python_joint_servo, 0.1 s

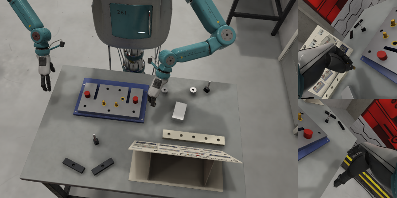R joints -7 91 -30 126 22 -37 73, 349 -389 118, 0 0 -100, 100 0 0, 96, tips 15 -12 123, 21 106 124, 4 106 125. L joints 55 42 -77 114 28 -65 52, 455 124 130, 5 3 -100, -92 39 -3, 2, tips 16 -39 125, 21 -54 126, 4 -58 126. Torso joints 443. Base. Camera 1126 83 1180, -54 1 -84, -3 100 4
right.servo_j([-0.129, 1.594, -0.523, 2.201, 0.386, -0.650, 1.277])
right.gripper.move(0.096)
right.move_thumb(0.015, -0.012, 0.123)
right.move_index(0.021, 0.106, 0.124)
right.move_middle(0.004, 0.106, 0.125)
left.servo_j([0.957, 0.739, -1.337, 1.991, 0.494, -1.132, 0.915])
left.gripper.move(0.002)
left.move_thumb(0.016, -0.039, 0.125)
left.move_index(0.021, -0.054, 0.126)
left.move_middle(0.004, -0.058, 0.126)
torso.move(0.443)
base.move(0.000, 0.000, 0.000)

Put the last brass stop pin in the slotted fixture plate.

right.servo_j([-0.129, 1.595, -0.523, 2.201, 0.385, -0.649, 1.279])
left.servo_j([0.946, 0.650, -1.354, 2.019, 0.452, -1.201, 0.933])
left.gripper.move(0.000)
left.move_thumb(0.016, -0.046, 0.123)
left.move_index(0.020, -0.051, 0.124)
left.move_middle(0.004, -0.053, 0.124)
